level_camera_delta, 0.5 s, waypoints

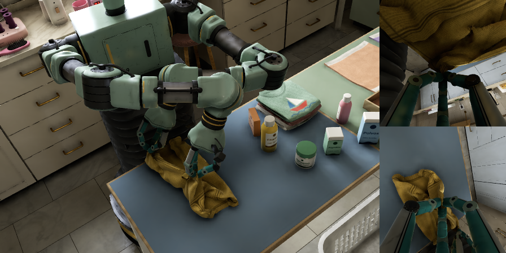R -81 764 609, -38 89 -25, -90 -30 31, 1, tips 0 -11 144, 7 3 143, -7 3 143. L -228 822 764, -46 83 -31, 59 3 -81, 0, tips 0 9 144, 5 -4 142, -6 -3 142. Base. Camera 1704, -9 70 71, 99 12 0

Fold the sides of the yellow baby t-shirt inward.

R514524510494500507504t500515491i480490486m520490486 L509508506495501507506t500484491i483510488m517509487 B500500500
